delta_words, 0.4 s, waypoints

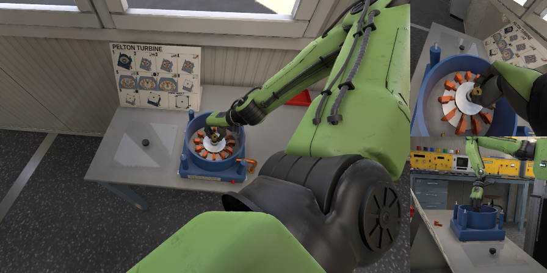R 38 570 365, 0 100 -6, -80 4 60, 17, tips 17 30 124, 24 63 126, 6 62 125, -10 40 59. Base. Head -37 57. Camera 707, 0 84 54, 100 0 0

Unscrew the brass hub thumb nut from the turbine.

R left 1 down 1 tipaway 4 ccw 16 tipleft 1 close 15t499520493i498490497m500491496r500501498 B500500499 E502499
